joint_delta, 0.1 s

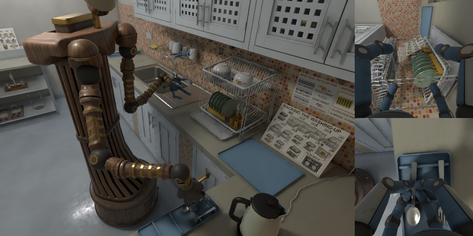R joints 66 42 -63 82 51 -87 92, 725 -490 25, 25 23 -94, -3 -97 -25, 12, tips 0 -15 177, 15 0 178, 1 17 178, -17 -1 178. L joints 65 -11 -1 124 87 -99 -22, 472 403 211, 84 -54 -10, -44 -56 -70, 129, tips 0 74 179, 74 0 179, 0 -75 179, -74 0 179. Torso joints 405. Base. Camera 799 -1179 980, -20 82 -54, 97 24 0

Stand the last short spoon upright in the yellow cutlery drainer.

R500500500499500500499488t500501499i496499498m498495497r506503497 L500500500500500500500501t500500500i501500500m500500500r499500500 B500500500
